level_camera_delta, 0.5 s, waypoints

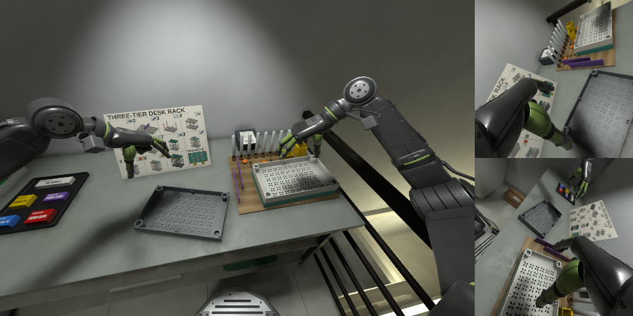R 203 348 389, 0 100 0, -100 0 0, 96, tips 15 -12 123, 23 106 124, 6 106 125, -10 40 66, -21 39 59. L -271 348 347, 0 100 0, -64 0 -77, 96, tips 15 12 123, 23 -106 124, 6 -106 125, -10 -40 66, -21 -39 60. Base. Head 0 43. Camera 593, 0 68 73, 100 0 0

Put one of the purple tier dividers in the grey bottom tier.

R501501502t500500500i500500500l500499500 L501500502t500500500i499500500m500500500r500500500l500500500 B505631489 E501500
